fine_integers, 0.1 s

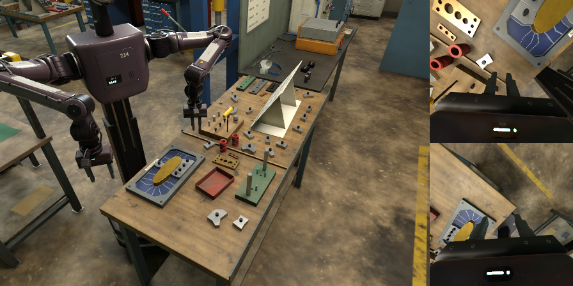R 477 -242 1081, 0 1 -100, -36 -93 -1, 59. L 314 255 989, 1 0 -100, -54 -84 0, 20. Base. Camera 1315 -317 1826, -64 43 -63, 57 82 -2
47667,-24200,108143,-30830,5669,11,5932,31408,25505,98912,-30132,8842,-89,1977,0,0,0

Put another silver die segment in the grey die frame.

47607,-24170,108182,-30834,5668,0,5932,28862,29882,99298,-30443,7644,-20,2228,-3,4,-3
